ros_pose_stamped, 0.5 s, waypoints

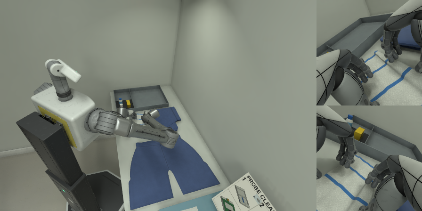R 587 -149 50, -9 18 -98, 77 64 5, 47, tips 13 19 134, 25 82 136, 6 82 135, -11 83 131. L 539 -62 50, 10 -17 -98, -96 -28 -5, 50, tips 13 -17 133, 25 -85 135, 6 -82 135, -11 -83 132. Base. Camera -327 -718 1159, 69 33 -65, 48 -87 6
right_pose: {position: {x: 0.5871, y: -0.1490, z: 0.0495}, orientation: {x: -0.422, y: -0.901, z: -0.064, w: 0.081}}
right_gripper: {position: 0.0473}
right_thumb: {thumb_x: 0.0133, thumb_y: 0.0188, thumb_z: 0.1343}
right_index: {index_x: 0.0246, index_y: 0.0823, index_z: 0.1357}
right_middle: {middle_x: 0.0062, middle_y: 0.0823, middle_z: 0.1354}
right_ring: {ring_x: -0.0112, ring_y: 0.0829, ring_z: 0.1313}
left_pose: {position: {x: 0.5395, y: -0.0615, z: 0.0495}, orientation: {x: 0.796, y: -0.597, z: 0.092, w: 0.039}}
left_gripper: {position: 0.0502}
left_thumb: {thumb_x: 0.0131, thumb_y: -0.0169, thumb_z: 0.1334}
left_index: {index_x: 0.0247, index_y: -0.0845, index_z: 0.1352}
left_middle: {middle_x: 0.0065, middle_y: -0.0822, middle_z: 0.1350}
left_ring: {ring_x: -0.0113, ring_y: -0.0832, ring_z: 0.1315}
base: {forward: 0.0000, left: 0.0000, turn_left: 0.000}

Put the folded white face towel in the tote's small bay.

right_pose: {position: {x: 0.5856, y: -0.1499, z: 0.0122}, orientation: {x: -0.422, y: -0.901, z: -0.064, w: 0.080}}
right_gripper: {position: 0.0435}
right_thumb: {thumb_x: 0.0135, thumb_y: 0.0208, thumb_z: 0.1343}
right_index: {index_x: 0.0246, index_y: 0.0806, index_z: 0.1357}
right_middle: {middle_x: 0.0062, middle_y: 0.0807, middle_z: 0.1354}
right_ring: {ring_x: -0.0112, ring_y: 0.0811, ring_z: 0.1313}
left_pose: {position: {x: 0.5408, y: -0.0652, z: 0.0139}, orientation: {x: 0.795, y: -0.598, z: 0.093, w: 0.040}}
left_gripper: {position: 0.0417}
left_thumb: {thumb_x: 0.0133, thumb_y: -0.0208, thumb_z: 0.1342}
left_index: {index_x: 0.0248, index_y: -0.0803, index_z: 0.1356}
left_middle: {middle_x: 0.0065, middle_y: -0.0805, middle_z: 0.1353}
left_ring: {ring_x: -0.0113, ring_y: -0.0813, ring_z: 0.1315}
